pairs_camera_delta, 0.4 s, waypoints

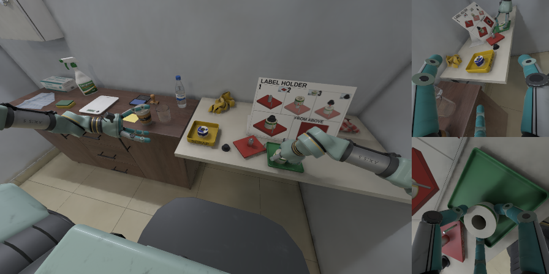R 349 85 636, 9 29 95, -17 95 -27, 54, tips 0 -34 146, 31 18 146, -31 17 146. L -251 -43 581, 91 0 42, 31 68 -67, 142, tips 0 82 147, 71 -41 147, -71 -41 147. Base. Camera 548, 0 -70 -72

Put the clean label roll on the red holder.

R: position x=-5 y=-29 z=-25 rotation rx=+0.0 ry=-0.5 rz=-0.4 grip=-16 thumb thumb_x=+0 thumb_y=+10 thumb_z=-3 index index_x=-14 index_y=-8 index_z=-4 middle middle_x=+14 middle_y=-7 middle_z=-4 | L: position x=+0 y=+0 z=+0 rotation rx=+0.1 ry=+0.0 rz=+0.0 | base forward=+0 left=+1 turn_left=+0.0
